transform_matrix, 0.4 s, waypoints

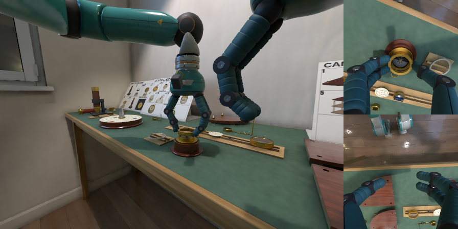R 317 19 133, 0 0 -100, 15 99 0, 57, tips 0 -38 136, 12 37 137, -12 37 137. L 466 201 62, 2 0 -100, -13 99 0, 42, tips 0 30 145, 12 -28 146, -12 -29 146. Base. Camera 169 51 154, 82 54 -17, 55 -83 0
right matrix: -0.989 0.151 -0.002 0.317 0.151 0.989 0.004 0.019 0.003 0.004 -1.000 0.133; gripper: 0.057; thumb: 0.000 -0.038 0.136; index: 0.012 0.037 0.137; middle: -0.012 0.037 0.137
left matrix: -0.992 -0.125 0.017 0.466 -0.126 0.992 -0.001 0.201 -0.017 -0.003 -1.000 0.062; gripper: 0.042; thumb: 0.000 0.030 0.145; index: 0.012 -0.028 0.146; middle: -0.012 -0.029 0.146
base: 0.000 0.000 0.000

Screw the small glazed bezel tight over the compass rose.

right matrix: -0.989 0.151 -0.002 0.317 0.151 0.989 0.005 0.020 0.003 0.004 -1.000 0.133; index: 0.012 0.036 0.137; middle: -0.012 0.036 0.137
left matrix: -0.992 -0.126 0.030 0.466 -0.127 0.992 -0.007 0.200 -0.029 -0.011 -1.000 0.048; gripper: 0.027; thumb: 0.000 0.019 0.142; index: 0.012 -0.021 0.144; middle: -0.012 -0.022 0.144
